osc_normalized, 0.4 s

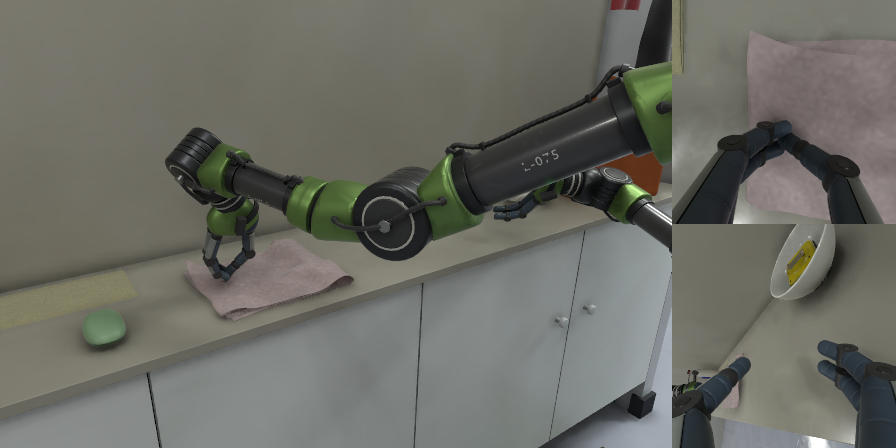R 638 -112 86, 74 52 -42, 0 -63 -77, 70, tips 0 -44 145, 12 43 147, -12 43 147. L 711 501 37, 22 11 -97, 0 -99 -12, 0, tips 0 3 143, 12 -1 146, -12 -6 143. Camera -109 766 436, 80 -49 -35, -53 -85 -1

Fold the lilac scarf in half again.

[0.000, 0.000, 0.000, 0.000, 0.000, 0.000, -0.11, 0.000, 0.000, 0.000, 0.000, 0.000, 0.000, 0.000, 0.000, 0.000, 0.003, 0.001, 0.105, 0.000, 0.000, 0.000, 1.00, 0.000, 0.000, 0.000, 0.000, 0.000, 0.000, 0.000, 0.000, 0.000]
